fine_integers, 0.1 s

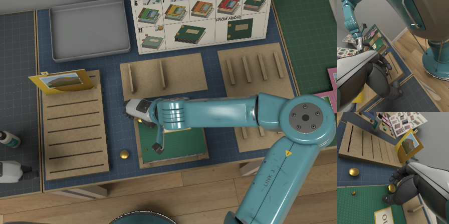R 471 -104 56, -1 0 -100, 64 77 0, 43, tips 15 18 125, 24 76 125, 7 76 125. L 344 227 94, 0 0 -100, -1 100 0, 23, tips 16 -20 106, 17 -73 107, 6 -44 74. Base. Camera 199 -143 979, 29 -4 -95, -14 -99 0
47134,-10410,5567,-10738,-29470,52,4259,1536,1848,12460,2424,7609,12544,657,7606,12496,34437,22653,9400,159,-31414,-18,2314,1623,-2027,10635,1653,-7303,10733,650,-4380,7389,0,0,0

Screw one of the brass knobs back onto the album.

47333,-10439,5567,-7467,-30468,60,4301,1505,1749,12378,2423,7590,12542,659,7621,12497,34518,22660,9359,164,-31410,-15,2320,1635,-1989,10678,1643,-7286,10725,652,-4390,7344,5,-2,0
